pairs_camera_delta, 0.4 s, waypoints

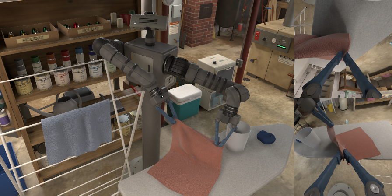R 143 119 1250, 54 83 -13, -74 39 -55, 3. L 347 218 1155, -23 94 25, 79 33 -52, 2. Camera 1832, 0 -85 -53

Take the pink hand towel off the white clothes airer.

R: position x=+0 y=+1 z=-2 grip=-2 | L: position x=-1 y=-1 z=-7 grip=-2
